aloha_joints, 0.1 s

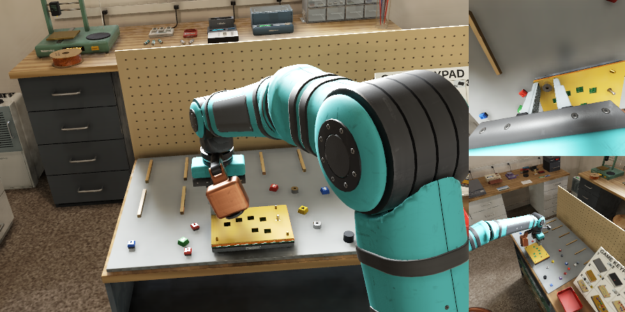R joints 2 17 96 1 66 -159, 807 -25 787, 0 1 -100, -39 -92 -1, 27. Base. Camera -30 287 1412, 81 -34 -49, -42 -91 -6
[0.036, 0.305, 1.678, 0.009, 1.152, -2.779, 0.25, 0.000, 0.000, 0.000]

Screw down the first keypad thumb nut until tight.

[0.034, 0.305, 1.680, 0.002, 1.148, -2.910, 0.25, 0.000, 0.000, 0.000]
